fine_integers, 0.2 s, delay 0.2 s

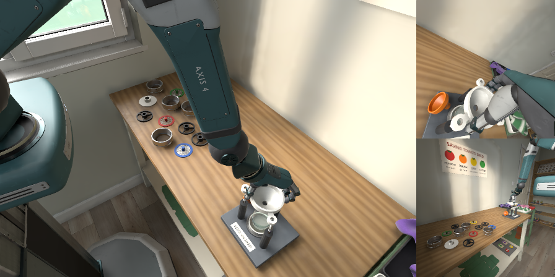R 537 -212 173, 0 0 -100, 90 -43 0, 79, tips 16 -3 125, 21 91 126, 4 91 126. Camera 259 -436 718, 30 62 -72, 90 -43 0
53715,-21231,17320,26527,16755,2,7938,1611,-346,12536,2098,9062,12556,440,9120,12566

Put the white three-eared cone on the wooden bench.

56091,-17047,18365,24782,18461,-404,6453,1511,355,12636,2019,8530,12567,440,8919,12466
